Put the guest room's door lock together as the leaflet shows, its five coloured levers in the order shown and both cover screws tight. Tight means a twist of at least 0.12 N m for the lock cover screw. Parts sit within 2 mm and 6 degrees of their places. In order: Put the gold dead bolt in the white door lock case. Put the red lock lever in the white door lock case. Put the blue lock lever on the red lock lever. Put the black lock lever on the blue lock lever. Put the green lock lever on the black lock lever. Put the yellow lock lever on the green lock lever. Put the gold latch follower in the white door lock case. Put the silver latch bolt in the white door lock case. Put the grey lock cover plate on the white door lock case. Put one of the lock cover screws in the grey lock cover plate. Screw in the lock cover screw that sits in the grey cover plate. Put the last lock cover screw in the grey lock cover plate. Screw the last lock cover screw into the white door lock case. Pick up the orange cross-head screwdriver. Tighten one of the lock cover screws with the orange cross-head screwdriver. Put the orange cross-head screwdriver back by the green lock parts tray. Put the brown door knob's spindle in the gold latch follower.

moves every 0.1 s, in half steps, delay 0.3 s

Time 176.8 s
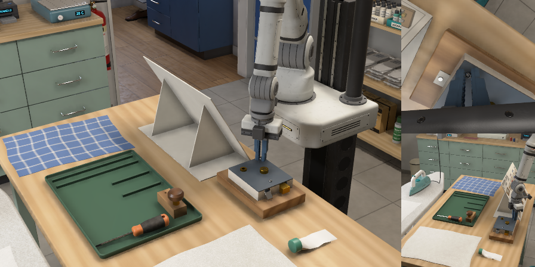C529 R542716613500600500589500455008e554570643

R502498499499624498500
R502498499499624498500
R502498499499624498500
R502498499499622498500
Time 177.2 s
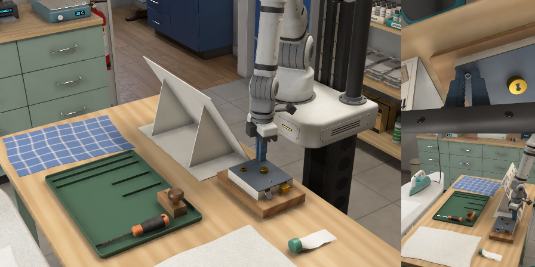C529 R542716613499600500524500403008e554570643

R502498499499622498500
R502498499499624498500
R502498499497624499500
R502498499497624499500
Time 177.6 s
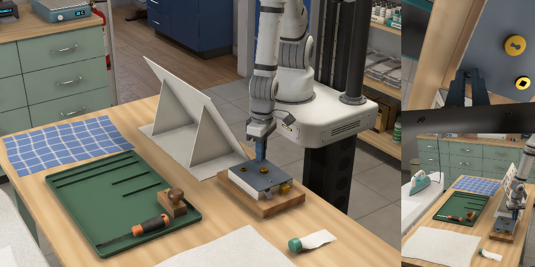C529 R542716613500600501442500419008e554570643

R502498499500598500514
R502498499500552500506
hold
hold
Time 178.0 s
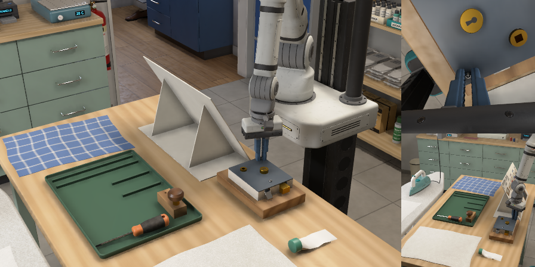C529 R542716613500600500400500492008e554570643

hold
hold
R500498500500474500500
R500496500500430500500
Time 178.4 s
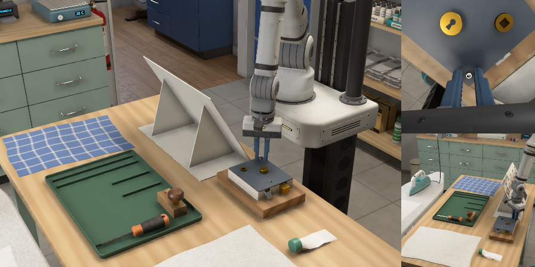C529 R542716613500600500401500515014e555570643

R500496500500392500500
R500496500501378502500
R500498500501376502500
R500500500501378502500
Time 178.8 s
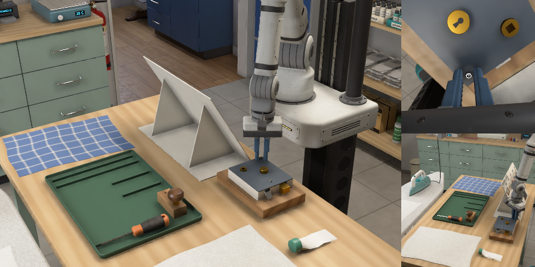C529 R542716613500600500400500493014e555570644

R500500500500378500500
R500500500500376500500
R500500500501376502500
R500500500501376502500
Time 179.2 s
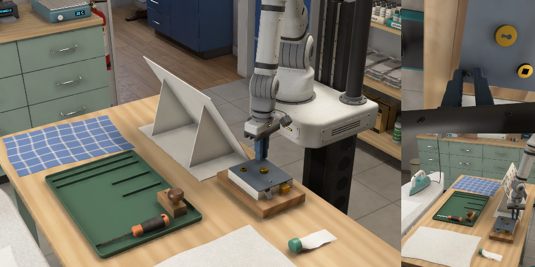C529 R542715613500600500440500420014e555570644

R500500500501378502500
R500500500501378502500
R500500500501376502500
R500498500500376500500
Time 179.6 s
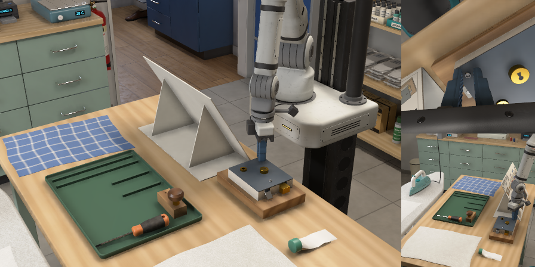C529 R542715613500600500522500402014e555570644

R500498500500378500500
R500500500501378502500
R500502500501376502500
R500504500501376502500
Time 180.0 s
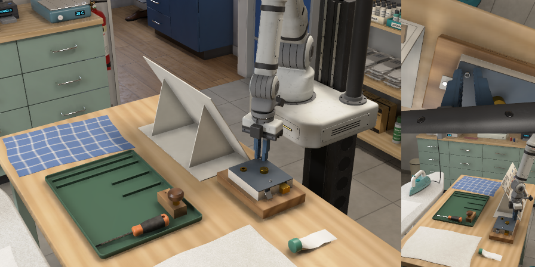C529 R542715613500600500588500453014e555570644

R498504501500402500500
R501502502500448500500
R500500500
hold
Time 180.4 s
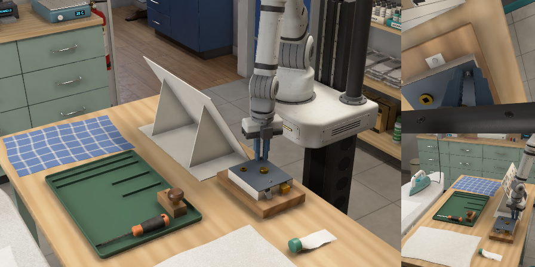C529 R542716613500600500593500537014e555570644

hold
R500500500500500500486
hold
hold
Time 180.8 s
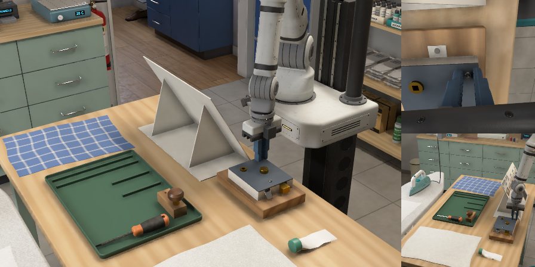C529 R542716613500600500582500557014e554570643

hold
R500500500500526500500
R500500500500572500500
R500500500500608500500
